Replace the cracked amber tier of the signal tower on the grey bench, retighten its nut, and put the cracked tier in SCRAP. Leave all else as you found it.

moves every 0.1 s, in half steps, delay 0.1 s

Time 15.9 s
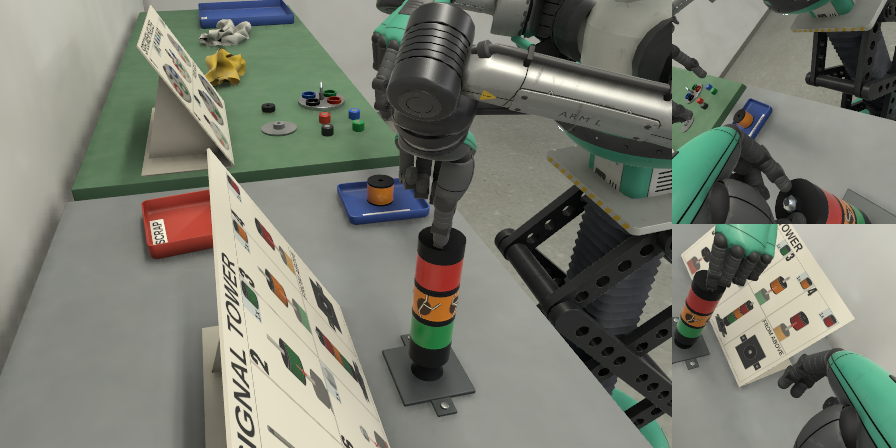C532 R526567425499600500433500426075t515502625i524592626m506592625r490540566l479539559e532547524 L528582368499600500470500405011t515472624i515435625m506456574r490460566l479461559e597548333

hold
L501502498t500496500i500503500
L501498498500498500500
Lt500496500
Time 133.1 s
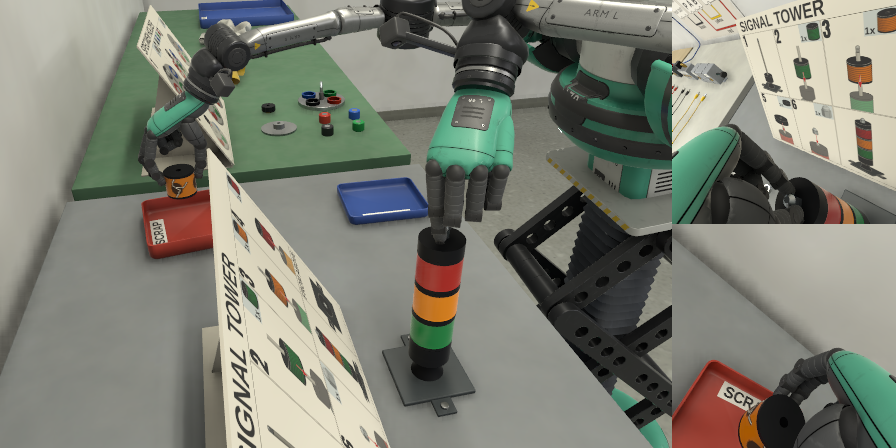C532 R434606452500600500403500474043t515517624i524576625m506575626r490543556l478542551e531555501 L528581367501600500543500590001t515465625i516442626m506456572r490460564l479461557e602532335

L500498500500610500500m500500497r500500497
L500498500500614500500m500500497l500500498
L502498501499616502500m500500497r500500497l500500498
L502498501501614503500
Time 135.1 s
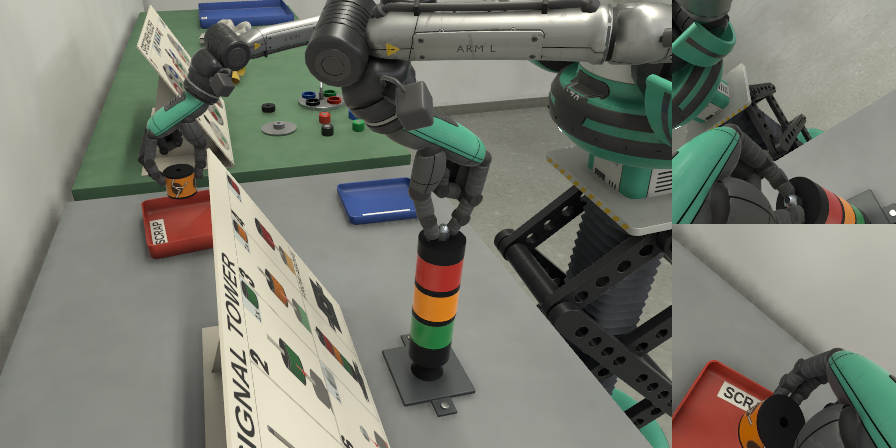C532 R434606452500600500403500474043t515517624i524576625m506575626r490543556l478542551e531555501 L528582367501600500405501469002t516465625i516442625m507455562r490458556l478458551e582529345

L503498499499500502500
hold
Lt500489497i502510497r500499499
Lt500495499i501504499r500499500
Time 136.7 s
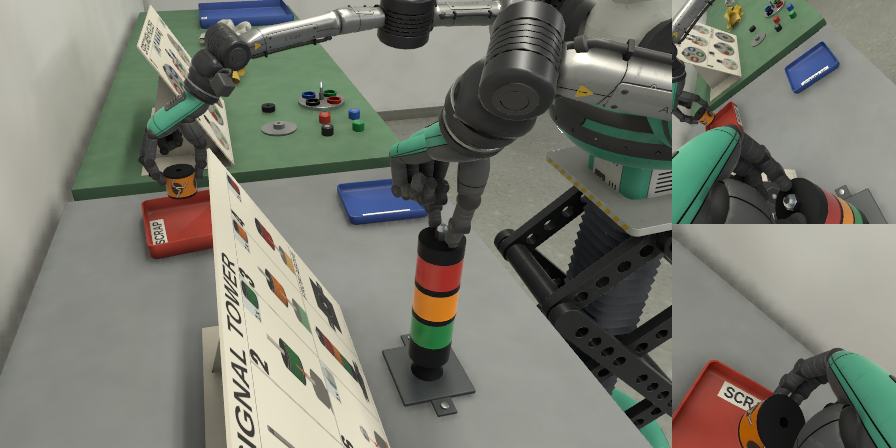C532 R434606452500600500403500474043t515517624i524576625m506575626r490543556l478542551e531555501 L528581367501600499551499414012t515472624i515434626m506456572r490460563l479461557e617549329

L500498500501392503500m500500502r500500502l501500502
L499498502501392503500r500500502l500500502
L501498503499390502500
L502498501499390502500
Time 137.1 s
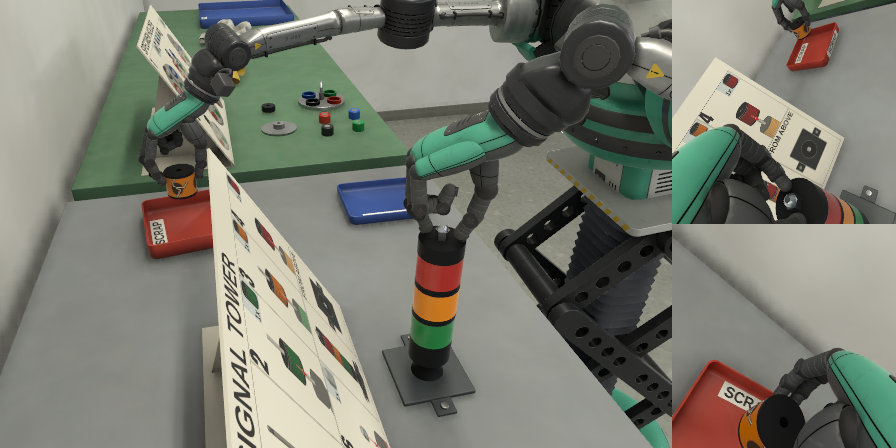C532 R434606452500600500403500474043t515517624i524576625m506575626r490543556l478542551e531555501 L528581367501600501595499469012t515472624i515434625m506457574r490460566l479461559e625555328

L500498500499390502500
L499500502500390500500e447444505
L497500501498390499500
L500500500498390499500e415414523
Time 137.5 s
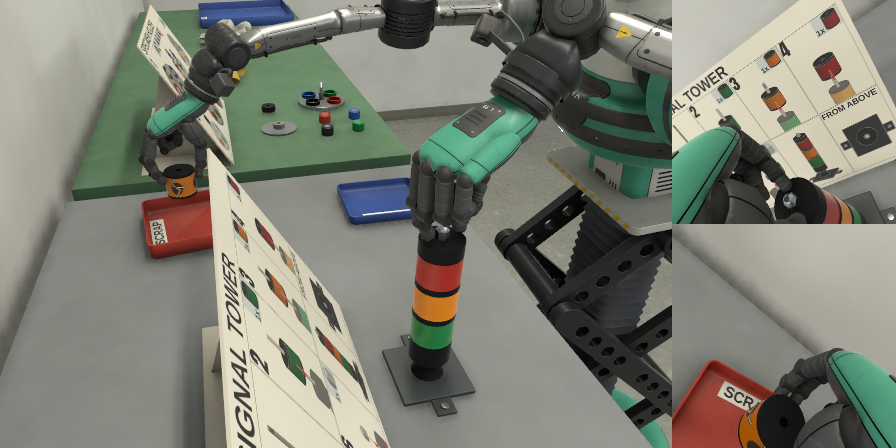C532 R434606452500600500403500474043t515517624i524576625m506575626r490543556l478542551e531554500 L528581367500600502581499558012t515472624i515434625m506457574r490460566l478461560e616546329

L500502500498392499500
L500498500496400498500e416426541
L500498500497414497500
L503498499496444498500
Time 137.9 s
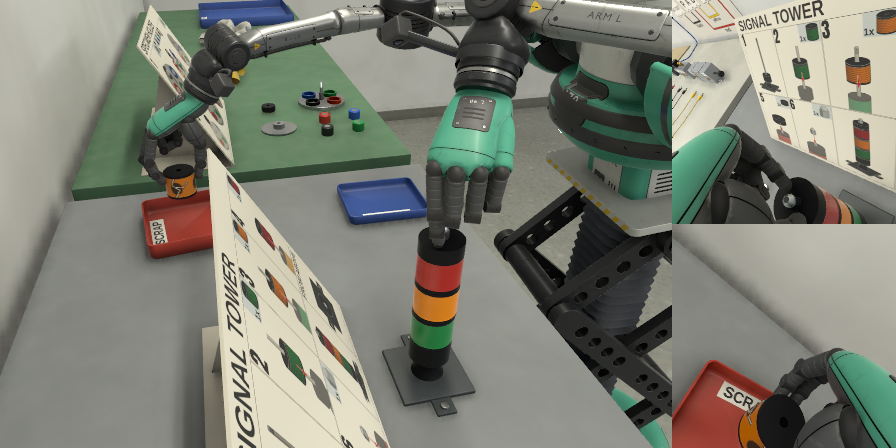C532 R434607452500600500403500474043t515517624i524576625m506575626r490543556l478542551e531555501 L528581367499600501521499598012t515472624i515435625m506457574r490460566l478461560e599531336

L502500501498478499500
hold
hold
Lt500499500i500502500
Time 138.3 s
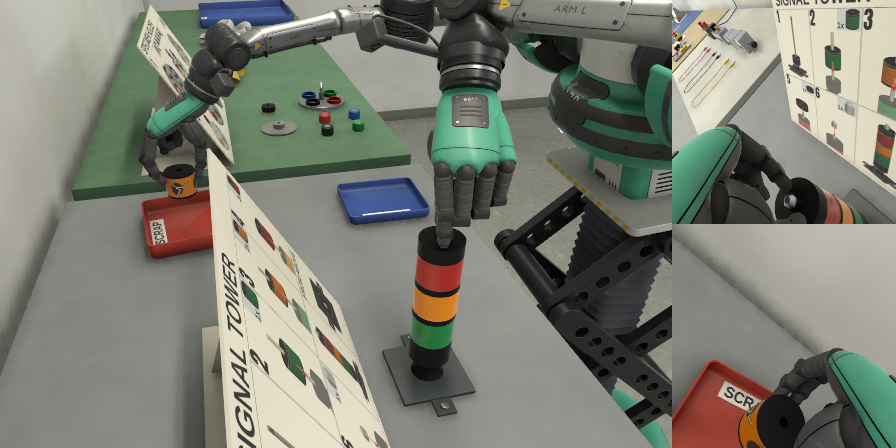C532 R434606452500600501403500474043t515517624i524576625m506575626r490543556l478542551e531555501 L528581367500600500511500599012t515472624i515435625m506457574r490460566l478461560e596530338

L503498499t500496500i500505500
Li500505500
L500500500500502500500t500496500i501506500
L500500500t500497500i501506500
L500500500500504500500t500497500i501506500e504494500
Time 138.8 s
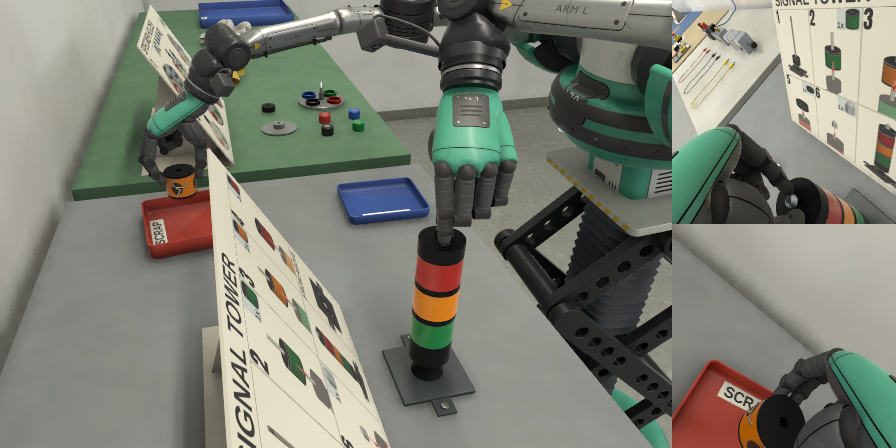C532 R434606452500600501403500474043t515517624i524576625m506575626r490543556l478542551e531555501 L528581367500600500512500599005t515468624i516440626m506456574r490460566l478461560e596530338

L502498501500514500500t500497500i500501499
L502498501500528500500t500498499i500505498
L500500500500552500500t500494498i501509497m500500498r500499498l501499498
L500498500500576500500t500490497i502514496m500500497r500500497
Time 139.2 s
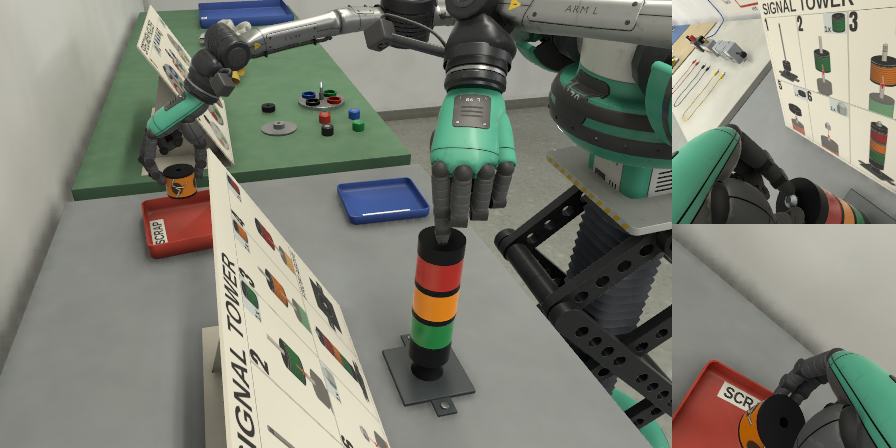C532 R434607452500600500403500474043t515517624i524576625m506575626r490543556l478542551e531555501 L528582367500600500528500596003t516467624i516441626m506456574r490460566l478461560e601532335

L502498501500594500500i502513496m500500497l501500497
L501498503500604500500m500500497r500500497l501500497
L501498503499610502500m500500497r500500497
L502500501499610502500m500500497r500500497l500500498
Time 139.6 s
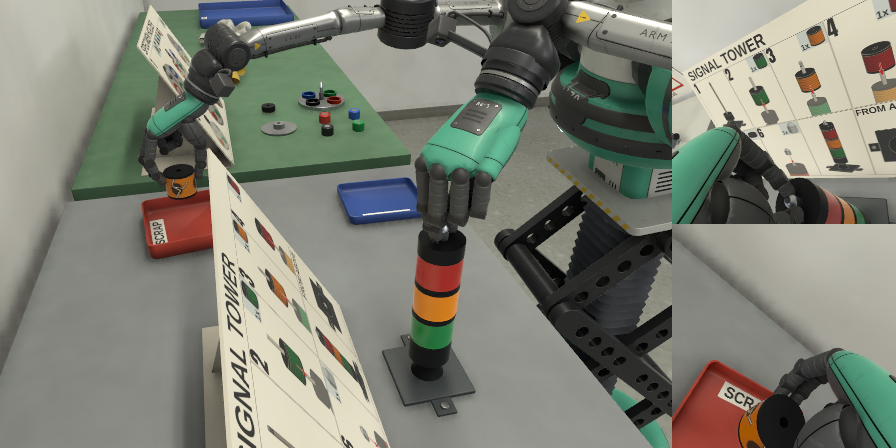C532 R434606452500600501403500474043t515517624i524576625m506575626r490543556l478542551e531555501 L528582367501600500584499554002t515466624i516442626m506456570r490460562l479461556e618548329

L504500502502610501500m500500497r500500497l500500498
L502500501503610499500
L502500501502610501500t501491497m500500497r500499497l500499498
L502500501502610501500
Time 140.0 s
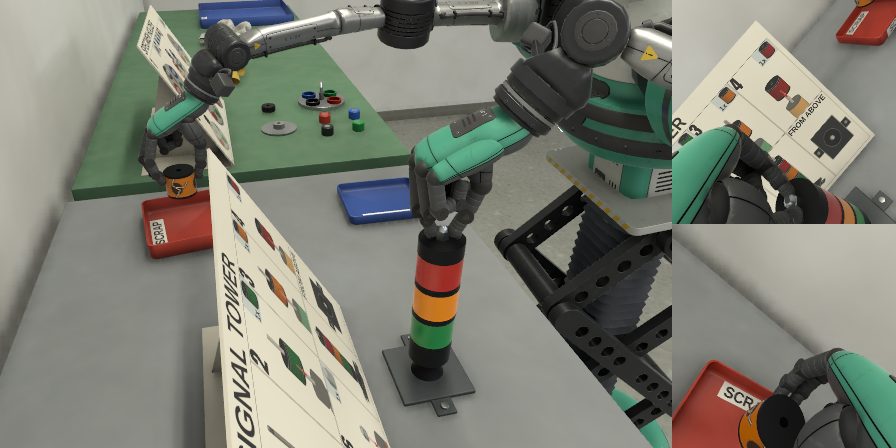C532 R434606452500600500403500474043t515517624i524576625m506575626r490543556l478542551e531555501 L528582367501600499599499484002t515465624i516442626m506456567r490460560l479460554e625555328

L502500501501610498500
L502500501501610498500m500500497r500499498l500499498
L504500502503610499500e432450511
L504500502501610498500
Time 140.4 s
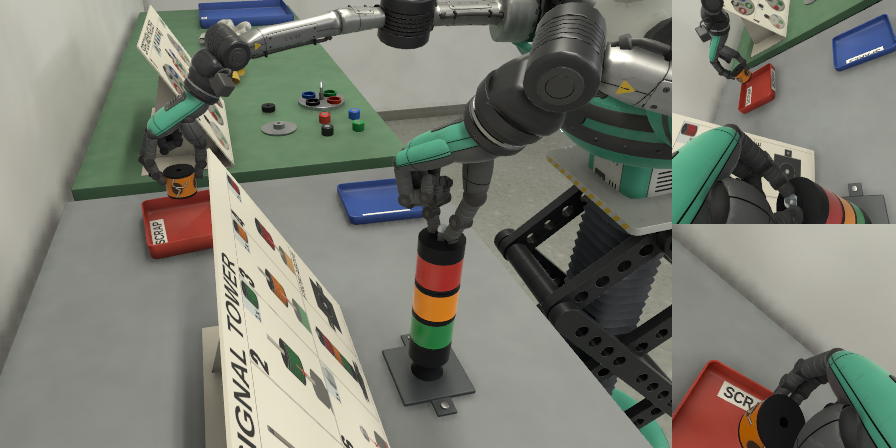C532 R434607452500600500403500474043t515517624i524576625m506575626r490543556l478542551e531555501 L528582367500600499546499411002t515466624i516442626m506456564r490459557l478459552e614547329

L503500499501610498500m500499499r499499499l500499499
L502500501501610498500e406458532
L502500501498610499500
L503500499498608499500
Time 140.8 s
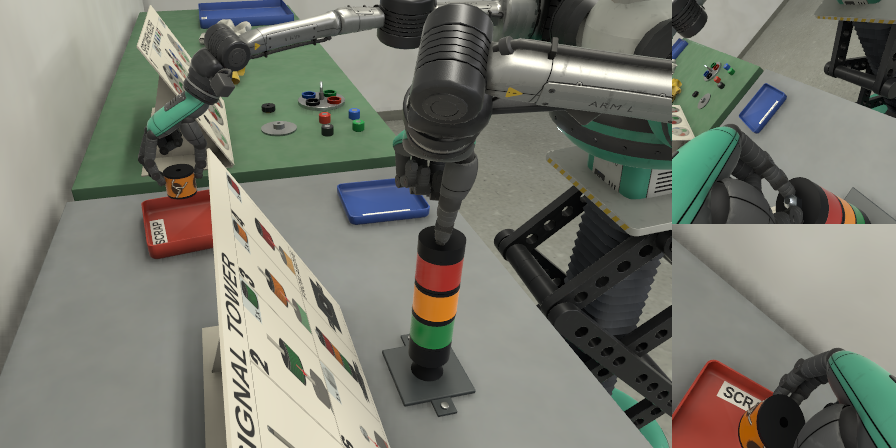C532 R434607452500600501403500474043t515517624i524576625m506575626r490543556l478542551e531555501 L528582367500600500475500403002t515466624i516443626m506455563r490458556l478458551e600540333

L502500501498598499500e434476538
L502500501498580499500
L503498499498548499500
hold
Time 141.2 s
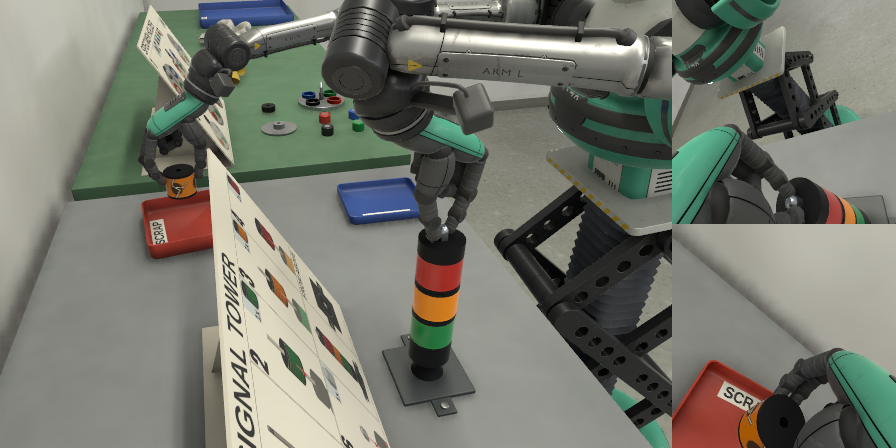C532 R434607452500600500403500474043t515517624i524576625m506575626r490543556l478542551e531555501 L528582368500600500417500444003t516466624i516443626m506455563r490458556l478458551e585535341

L501500498500502500500
hold
hold
Rt502515497m500491497 Lt500492498i501509497r500499500
L500498500500494500500t500497499i500503499
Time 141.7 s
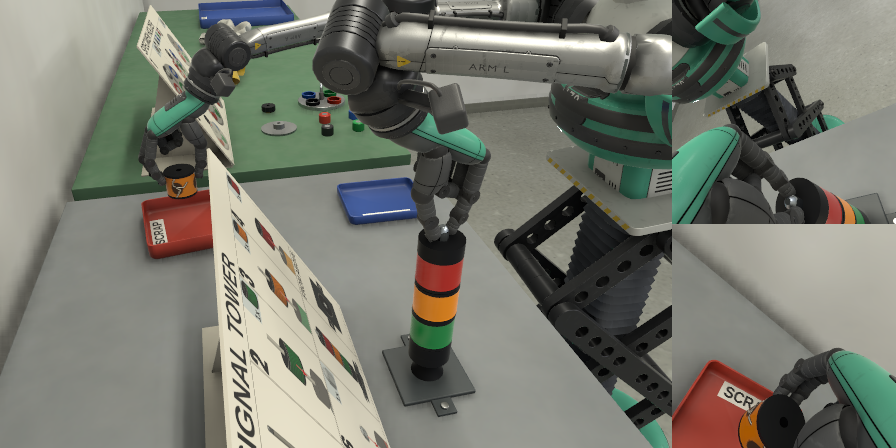C532 R434606452500600500403500474043t515517624i524576625m506575626r490543556l478542551e531555501 L528582367500600500413500450003t516466624i516443626m506455563r490458556l478458551e584535341

L500498500500470500500t500501500i500499500r500501500e514496493
L501496498500444500500t500501500i500499500r500501500
L503496499499420502500t500502500i500498500
L503498499499402502500t500503500i500498500e569516463
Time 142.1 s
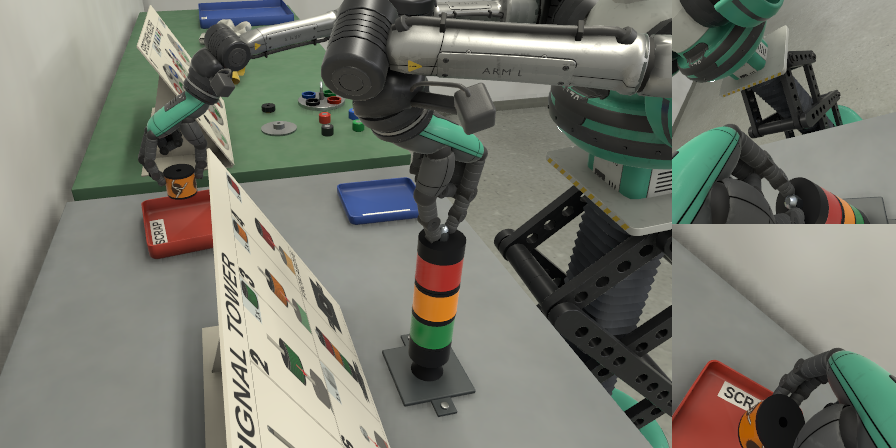C532 R434607452500600500403500474043t516517624i524575625m507575625r490543556l478542551e531555501 L528581367500600500432500427005t515468624i516441626m506455563r490458556l478458551e590536338

L500498500502394501500t500506500i499494499m500500502r500500501l500501501
L500498500502392501500t500504500i499493499m500499504r500501504l501503503
L500498500502390501500t500501500i499495499m500500505r500501507l500501504
L502498501501390503500i500498500m500502508l501502504
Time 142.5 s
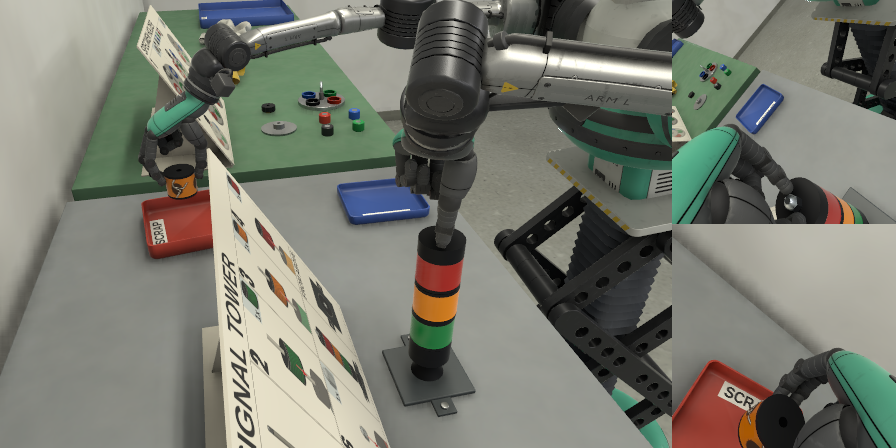C532 R434606452500600501403500474043t516517624i524575625m507575625r490543556l478542551e531555501 L528581367501600499494499400012t515472624i515436625m507455564r490459557l478459552e604541332

Rt500515498m500492498 L502498501501392503500i500501500m500502506r500501504l501501505
L500496500501394503500m500500503r500501503l501501504
L500496500501404503500m500500502r500500502l500500504
L500498500501420503500m500500502r500500502l500500502
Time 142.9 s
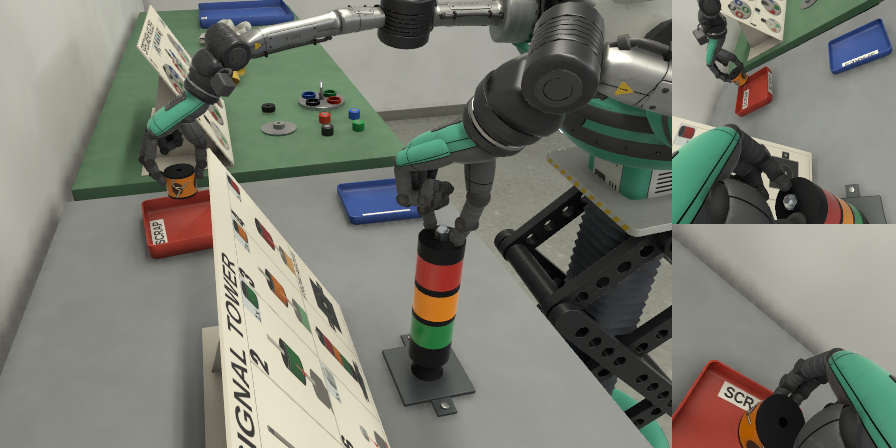C532 R434606452500600500403500474043t516517624i524575625m507575625r490543556l478542551e531555501 L528581367501600500575499434011t515471624i515434625m507456571r490460564l479461558e623554328

L500506500499452502500
L499510502m500500502r500500501
L501508503500498500500
hold
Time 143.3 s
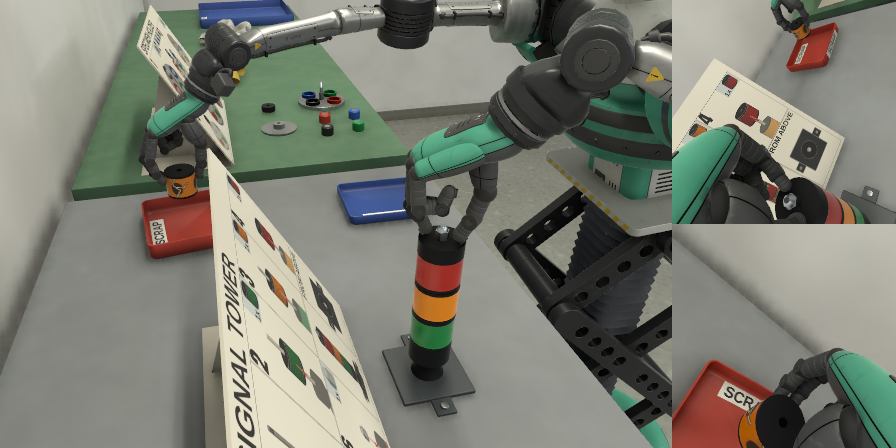C532 R434606452500600500403500474043t516517624i524575625m507575625r490543556l478542551e531555501 L528582367500600500591500459011t515472624i515435625m507457574r490460565l479461559e625556328

Lt501495499i501504499m500500499r500500499l500500499
Rt499515497i499494499 Lt501491498i501508498m500500497r500500497l501500497
Lt502488497i502511497
L500500500m500500497r500500497
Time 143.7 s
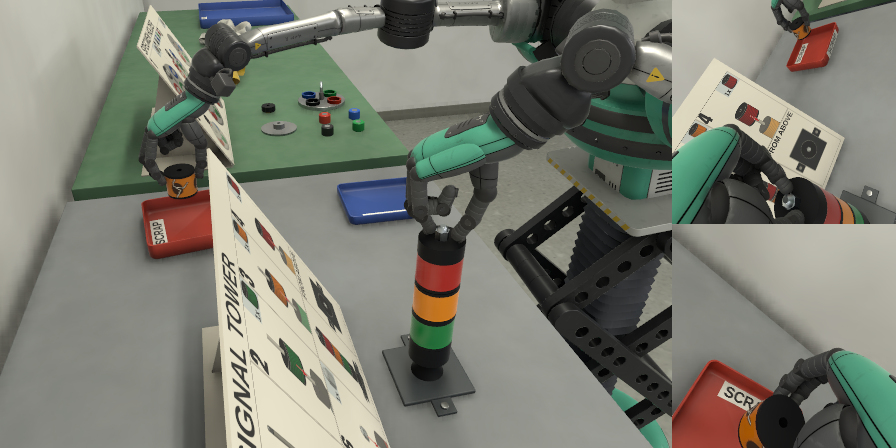C532 R434606452500600500403500474043t516517624i524575625m507575625r490543556l478542551e531555501 L528582367500600500591500459004t515467623i516440624m507457572r490460564l479461558e625556328

L500496500t501493498i501507498m500500497r500500497l501499497
L500496500500500500500m500500497
L502496501500504500500t500492498m500500497r500500497
L502496501500526500500i501507498m500500497r500499497l500500498
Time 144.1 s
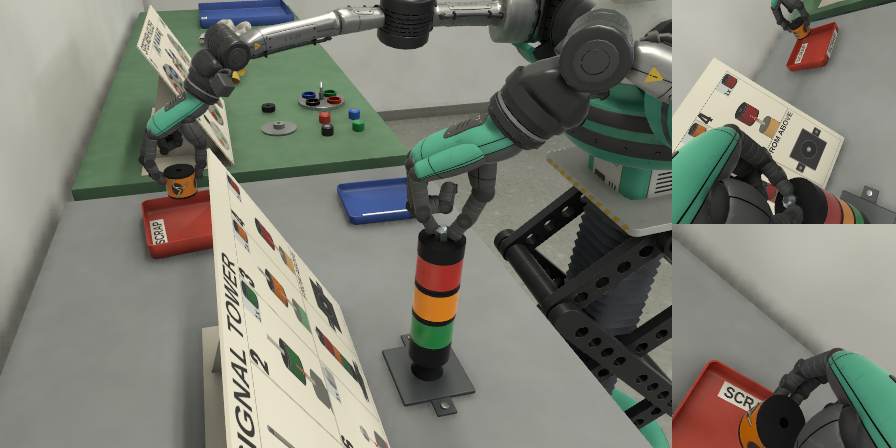C532 R434607452500600501403500474043t515517624i524575625m507575625r490543556l478542551e531555501 L528582367500600500591500459002t516465623i516441624m507457569r490460561l479460555e625556328

L500496500500550500500m500500497l500500498
L500498500500576500500i501509498m500500497r500499498l500500498
L500498500500594500500t500492498i501509497m500500497r500499498l500499498
L499498502500602500500e434448510
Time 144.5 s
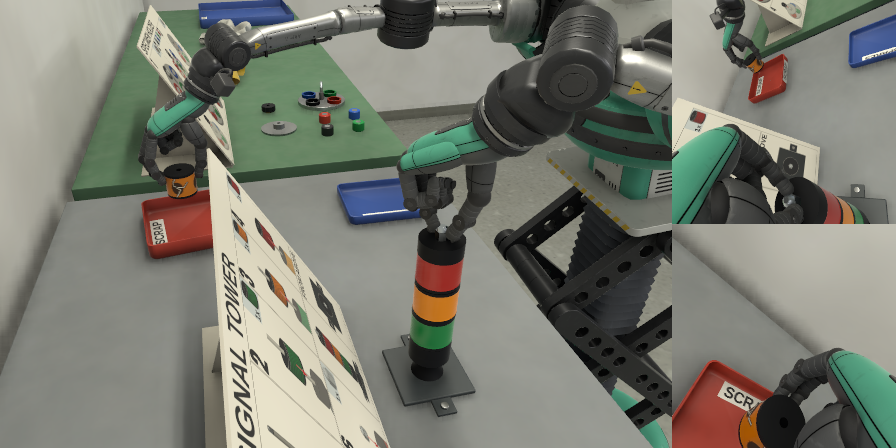C532 R434606452500600501403500474043t515517624i524575625m507575625r490543556l478542551e531555501 L528582367500600500564500423001t516464623i516441625m507456565r490459558l479460552e622553328

L501500503500604500500t499491498i502511497m500499498r499499499
L500498500500604500500
L498502499498604499500t497490497i501508498r499499499l500499499
L496504498498602499500t497492497i501505498r500498499e414466534
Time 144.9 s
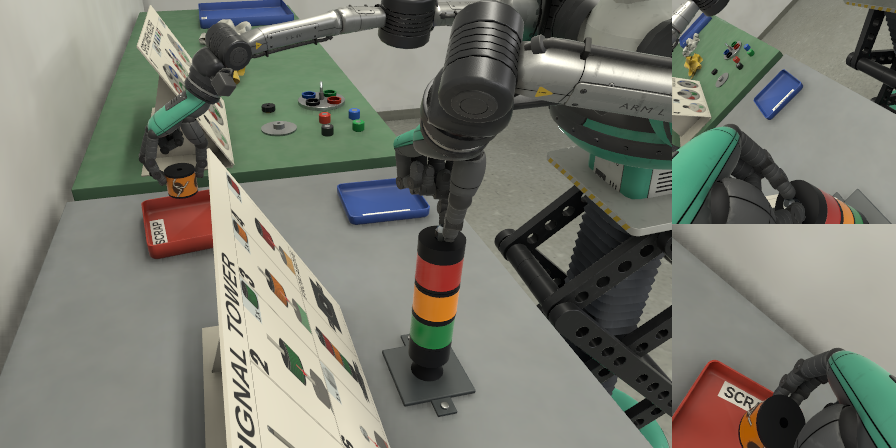C532 R434606452500600501403500474043t515517624i524575625m507575625r490543556l478542551e531555501 L529581367500600500482500402000t518463623i517444624m507455563r490458556l478459551e601541332

L497506501498600499500t496497499i500501500m499500501r500499501l500500501
Rt501515498m499492498 L497506501498596499500t495498499m499500503r500500502l501501502
L497504503498592499500e440484535
L497504503498586499500i500502499m500500503r500501502l501501502e454464538
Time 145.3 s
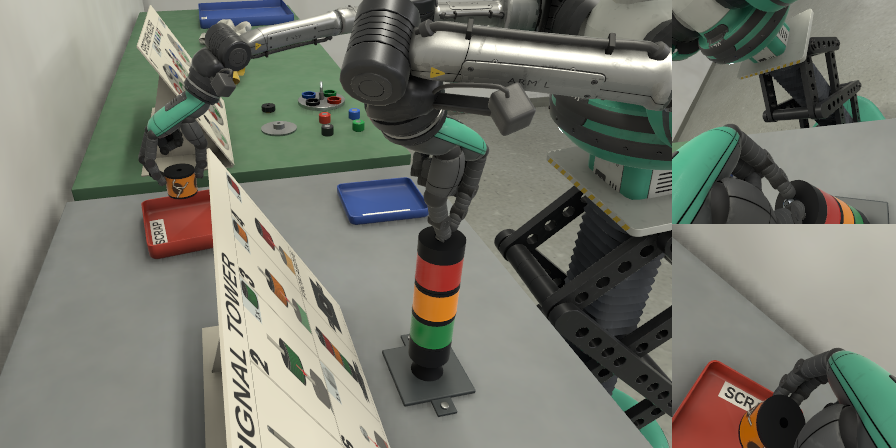C532 R434606452500600501403500474043t515517624i524575625m506575625r490543556l478542551e531555501 L528581367500600501421500438000t518464623i516443625m506456565r490458558l479459552e587537340

L498504504496574498500e468444542
L501504503496544498500
L501504503498516499500e495484511
Lt498495499i501504499m500500501r500500501l500500501
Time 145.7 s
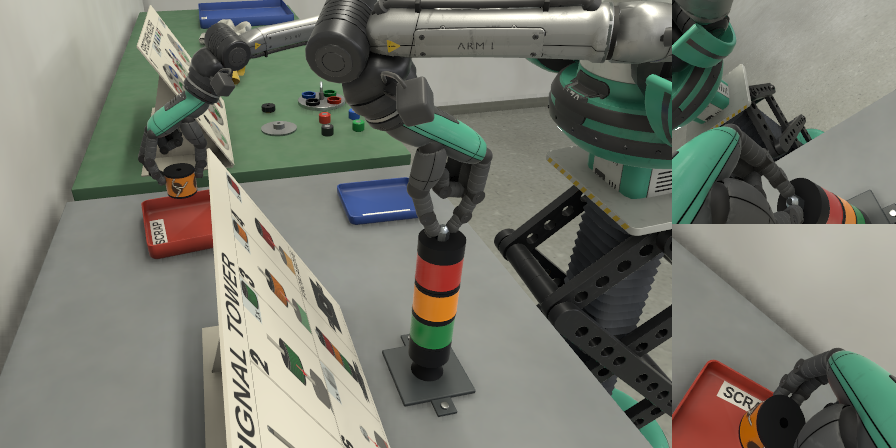C532 R434606452500600500403500474043t515517624i523575625m506575625r490543556l478542551e531555501 L528581367500600501405501469001t515465623i516443624m506456566r490458559l479460554e582529345

hold
Lt499495499i500503499r499500500
L500502500t500498500i500501500m500500499r500500499l500500499
Lt500501500i499499500m500500499
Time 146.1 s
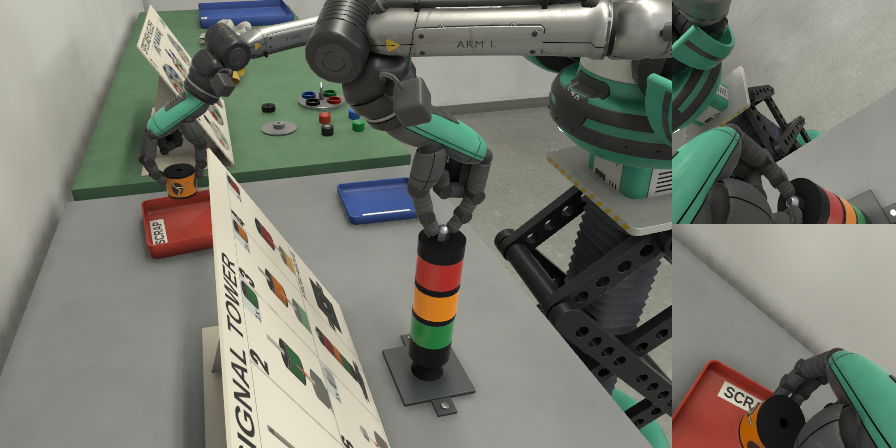C532 R434606452500600500403500474043t515517624i523575625m506575625r490543556l478542551e531555501 L528581367500600501405501470001t514465624i516442624m506456567r490458560l478460554e582529346

L503500499i500499500
Lt500502500i500498500
Lt500502500i500497500
Lt501503499i500497500
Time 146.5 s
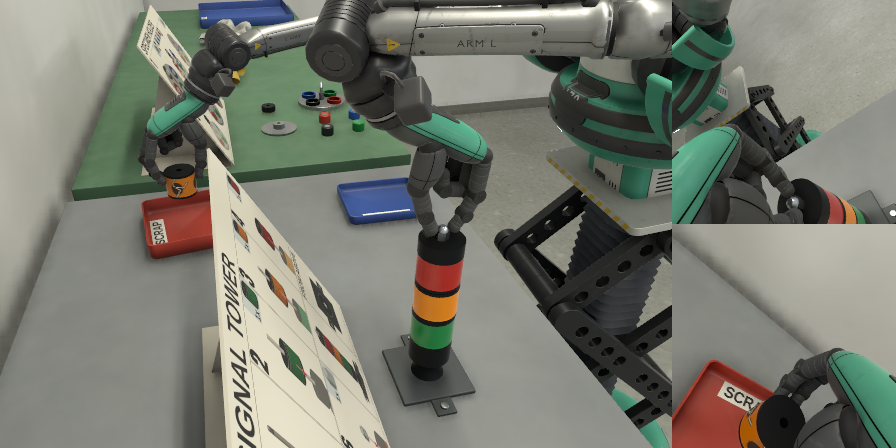C532 R434606452500600501403500474043t515517624i523575625m506575625r490543556l478542551e531555501 L528581367500600501405501470004t514467624i516441624m506456566r490458559l478460553e582529345

hold
Lt500503500i499498500m500500502r500500502l501500502
Lt500502501i499497501m500502504l501501504
Lt500502501i499496501m500501504
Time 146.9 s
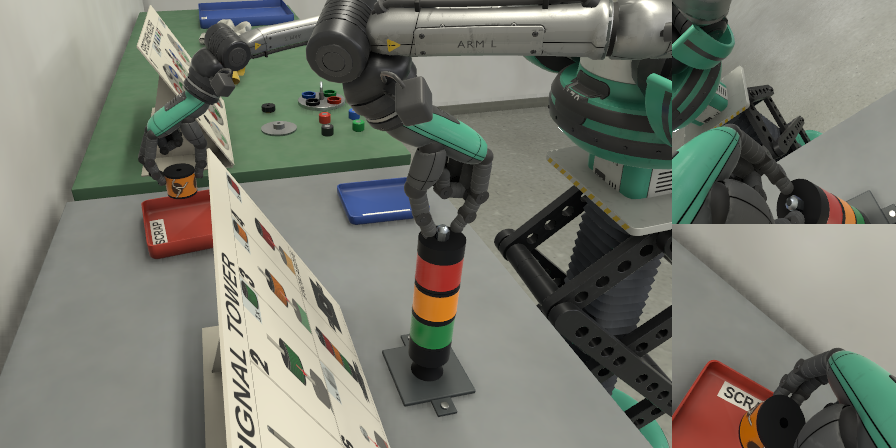C532 R434606452500600501403500474043t515517624i523575625m506575625r490543556l478542551e531555501 L528581367500600500405500470009t515470623i516438624m506456567r490459560l479460554e582529345

L500498500m500501504r500500502l500501504
Lr500500502l500500502
L500498500m500500502l500500502
Lm500500502r500500502
Lr500500502
Lm500499502
L500500500499474502500r500501501e511498494
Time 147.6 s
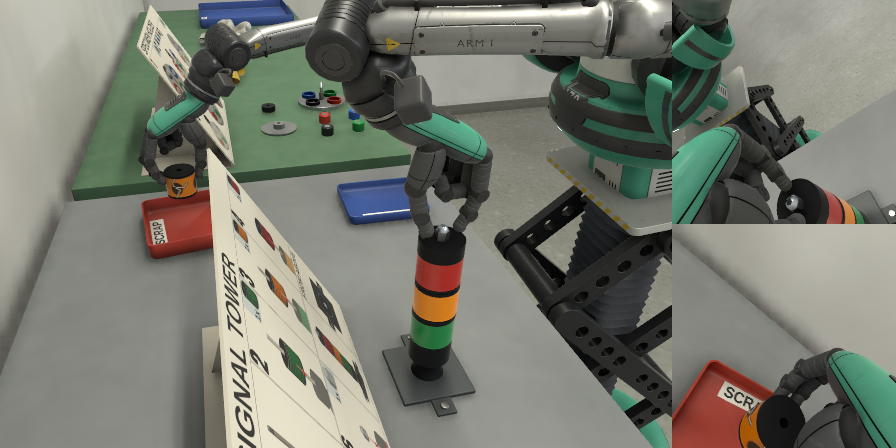C532 R434606452500600501403500474043t515517624i523575625m506575625r490543556l478542551e531555501 L528581367500600500405500469011t514472624i515434625m507457573r490459564l479461559e582529345

L500502500499428502500r500501501
L503500499500396500500e550542452
L503500499502384501500
L502500496502382501500r500500501
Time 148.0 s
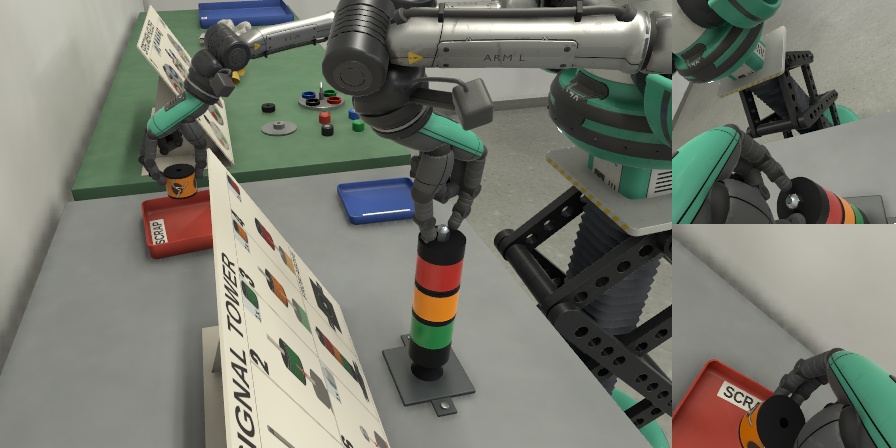C532 R434607452500600500403500474043t515517624i523575625m506575625r490543556l478542551e531555501 L528581368500600499428499430012t514472624i515434625m507457574r490460565l479461559e588532340

L501496498502382501500
L502496501501382503500
L502498501501384503500
L500500500501384503500
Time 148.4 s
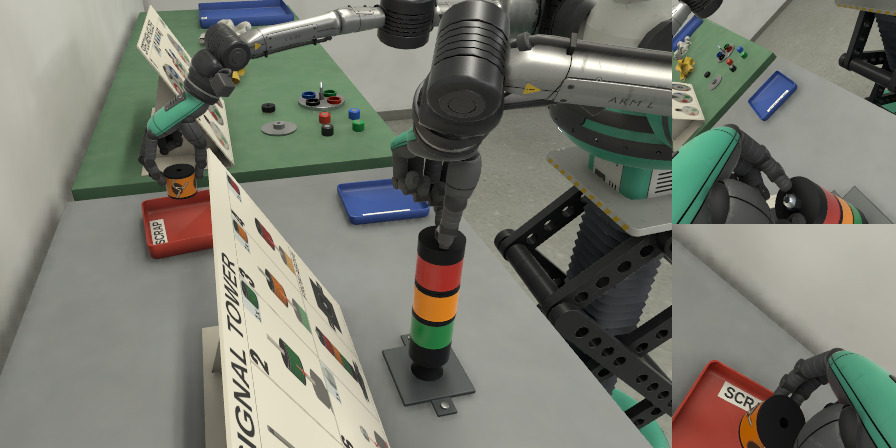C532 R434606452500600500403500474043t515517624i523575625m506575625r490543556l478542551e531555501 L528581367501600499509499400012t514472624i515434625m507457574r490460566l479461559e607542331

L500502500501384503500
L500500500503410503500
L499498502503456503500
L499498502499488502500
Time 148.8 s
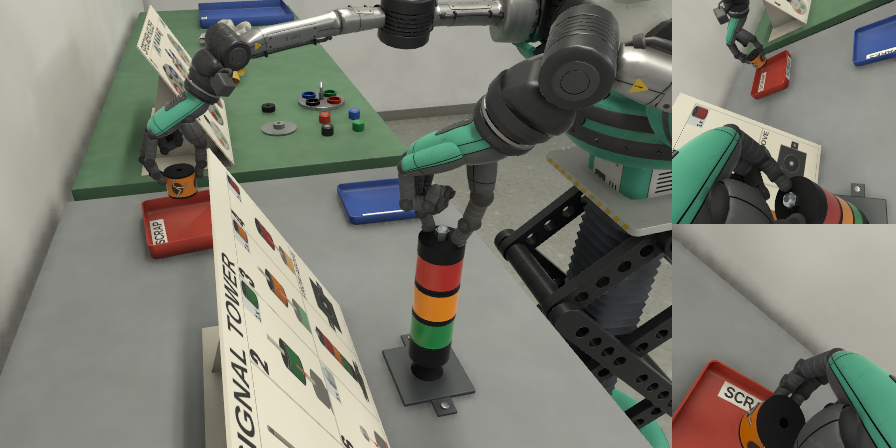C532 R434606452500600500403500474043t515517624i523575625m506575625r490543556l478542551e531555501 L528582367501600500577500437012t515472624i515434625m507457574r490460566l479461559e623553328

hold
hold
Lt500495500i500505500
hold
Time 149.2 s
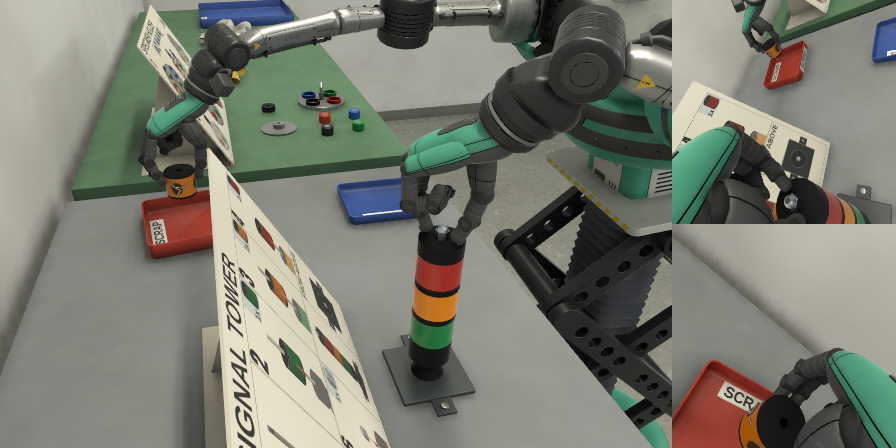C532 R434607452500600501403500474043t515517624i523575625m506575625r490543556l478542551e531555501 L528582367500600500581500441012t514472624i515434625m507457574r490460566l479461559e623554328

Li500505500
Lt501496500i501506500
Lt501496500i501505500
Lt500496500
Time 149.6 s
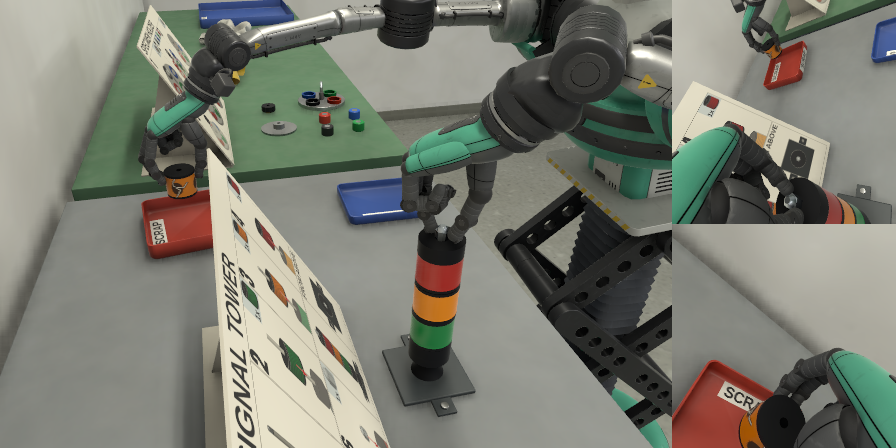C532 R434606452500600501403500474043t515517624i523575625m506575625r490543556l478542551e531555501 L528582367500600500581500441004t515467624i515440626m507456574r490460566l479461559e623554328

Lt500498499i500504498
Lt501493498i501509497m500500498r500500498l500499499
Lt501488496i502514495m500500497r500500497l501500497
hold
Lt501487496i502514495m500500497r500500497l501499497
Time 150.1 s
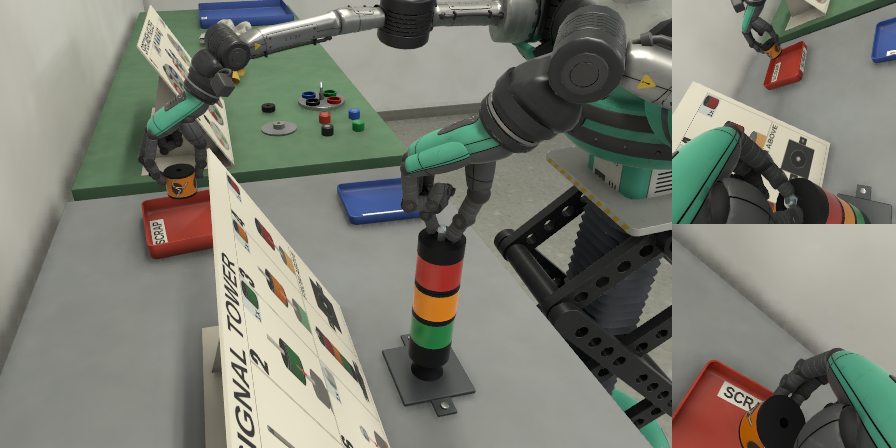C532 R434607452500600500403500474043t515517624i523575625m506575625r490543556l478542551e531555501 L528582367500600500581500441001t515465624i516442625m507456572r490460564l479461557e623554328

L503498499m500500497r500500497l501500497
L503498499500516500500m500500497
L502498501500546500500t502488496m500500497r500500497l500500498
L500500500500568500500
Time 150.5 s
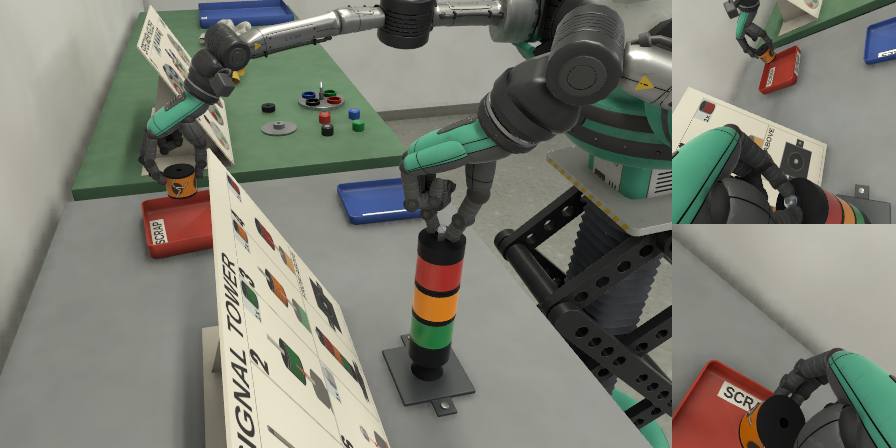C532 R434606452500600500403500474043t515517624i523575625m506575625r490543556l478542551e531555501 L528581367500600500574500433001t515465624i516442626m507456569r490460561l479461554e623553328

L500500500500574500500m500500497r500499497l500499498e453458507
L502498501500574500500
L502498501500574500500t498488496m500500497r500499498l500499498
L502500501500574500500
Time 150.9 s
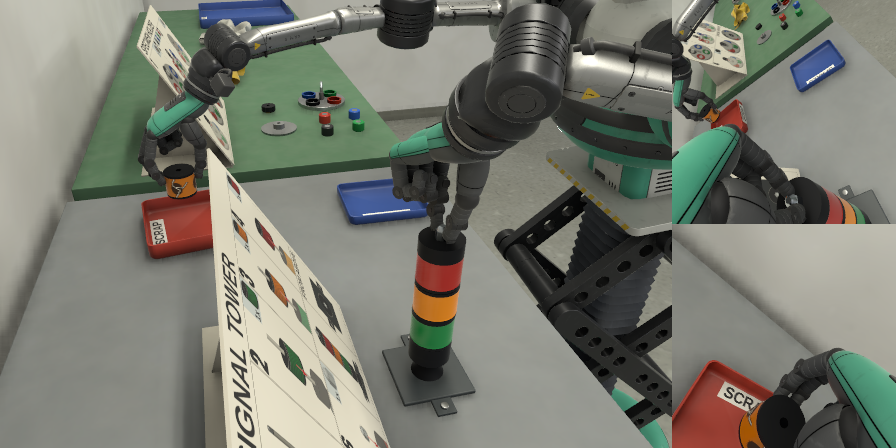C532 R434607452500600501403500474043t515517624i523575625m506575625r490543556l478542551e531555501 L528581367500600500521500402001t518465624i516442626m507456566r490459558l479460552e611544330

L503500499498572499500m500499497r499499499
L503500499498570499500
L502500501500568500500
L498500499500564500500t497489496r500499499l500499499
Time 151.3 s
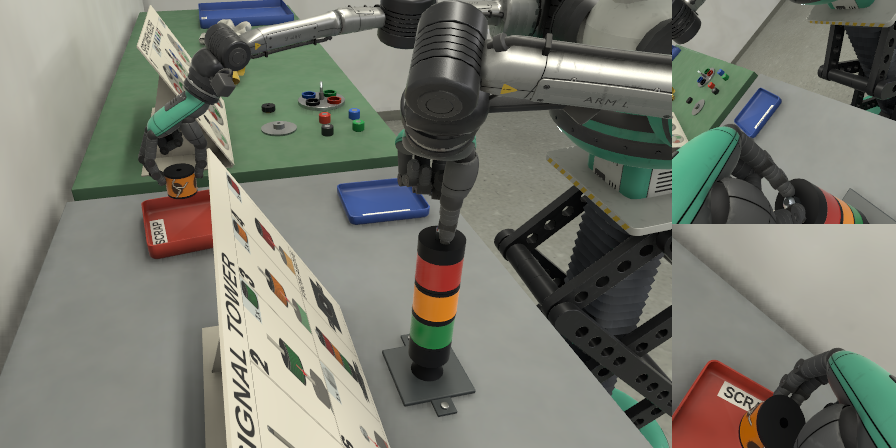C532 R434606452500600501403500474043t515517624i523575625m506575625r490543556l478542551e531555501 L528581367500600500475500403001t517464624i516443625m507455563r490458557l479459551e601540333

L496500500498558499500
R499500502498500499500 L495500502498542499500
L497500503500520500500
L497500501t494489496
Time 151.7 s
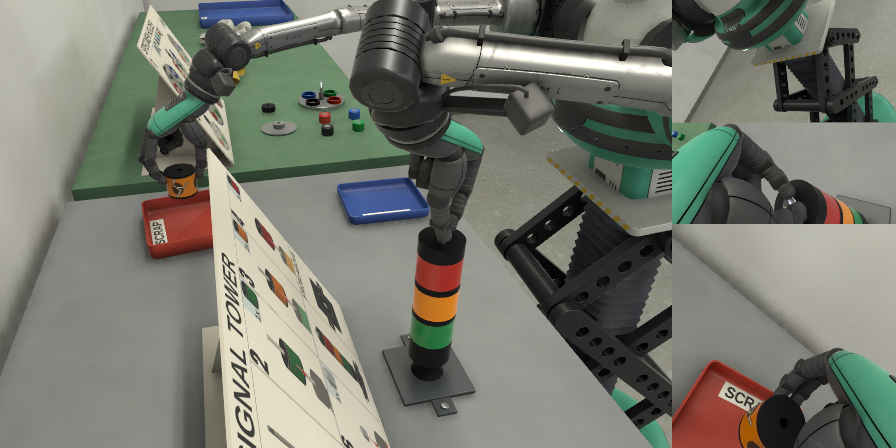C532 R434606452500600500403500474043t515517624i523575625m506575625r490543556l478542551e531555501 L528581367501600501441501419000t519464624i516443625m507455563r490457556l478458550e591538337

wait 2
Lt496495498i501506498
L497498501t501500500i500501500
Lt500501500i500499500
L497498501t500502500i500498500
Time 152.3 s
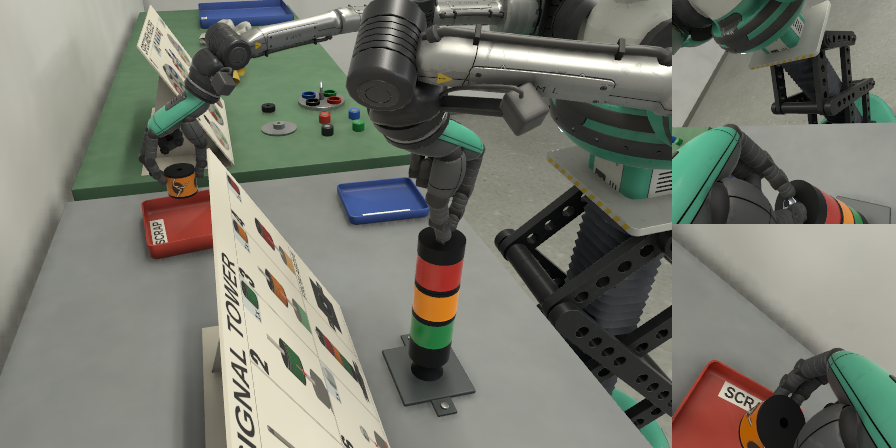C532 R434606452500600500403500474043t515517624i523575625m506575625r490543556l478542551e531555501 L528581367501600501440501420001t519465624i516443625m507455563r490457556l478458550e591538337

Lt499502500
Lt499503500i499498500
Lt498506500i499493500m500501504r500500503l500501503
Lt497505500r500501504
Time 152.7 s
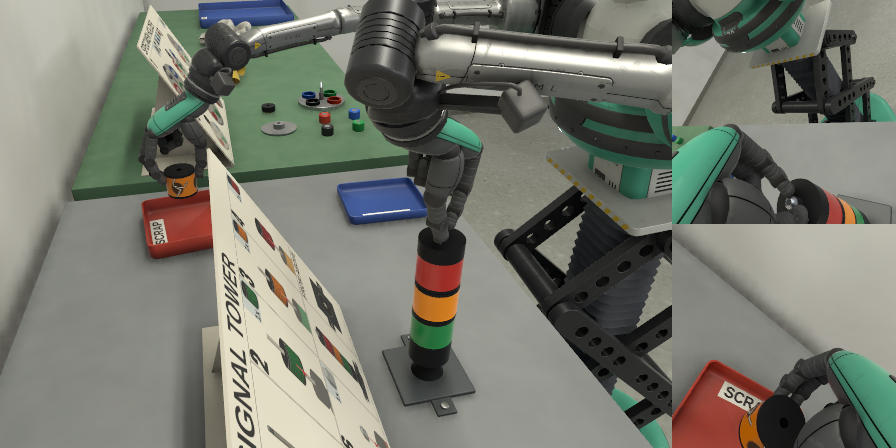C532 R434606452500600500403500474043t515517624i523575625m506575625r490543556l478542551e531555501 L528581367500600501441501419005t519467624i516440626m507455563r490457556l478458550e591538337

Lm499501508r500502507l501502506
Lt498501500m499500505l500501503
L500498500499478502500t498501500m500500504r500500504
L500500500499442502500m500500502r500500502l501501503e547506479
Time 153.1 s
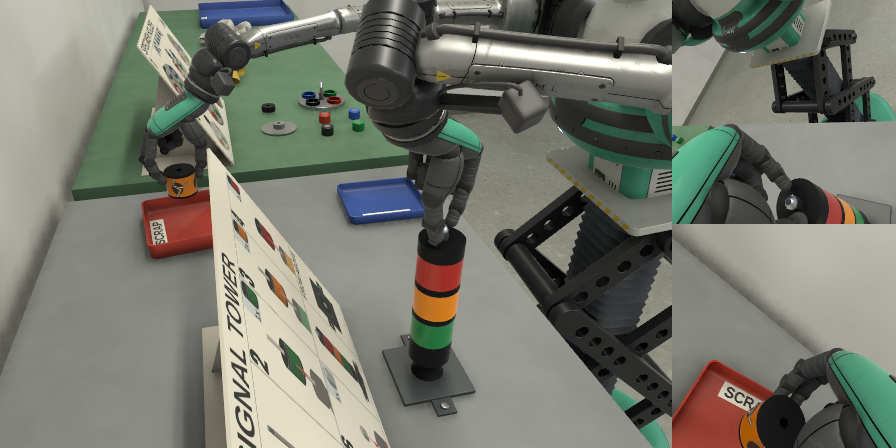C532 R434606452500600500403500474043t515517624i523575625m506575625r490543556l478542551e531555501 L528581367500600500443500418012t516472624i515433626m506456570r490459563l478460556e592538336

R501498498t500516497m501493498 L503500499500416500500m500500502r500500502
L503500499500406500500m500500502l501501503
L502500501502406501500m500500502r500500502
L502502501502406501500m500500502l500500501
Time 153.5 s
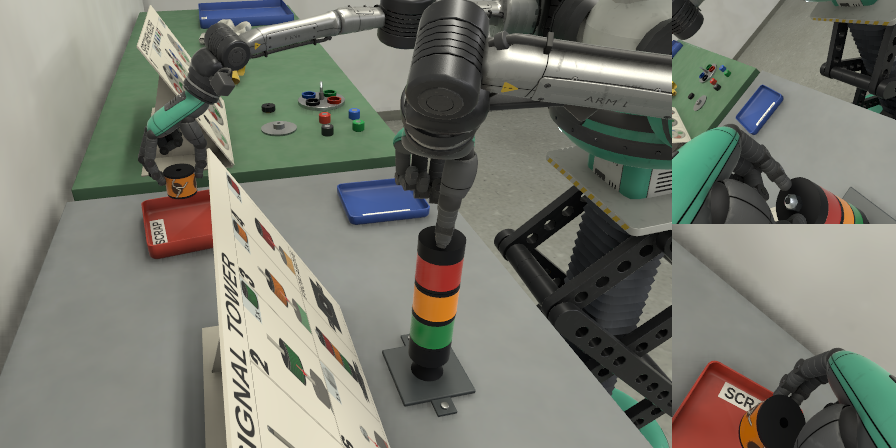C532 R434606452500600500403500474043t515517624i524575625m507575625r490543556l478542551e531555501 L528581367500600499501499400013t515473624i515433626m506457572r490459565l479461559e607544331

L500500500502426501500
L499500502502464501500
hold
L500500500
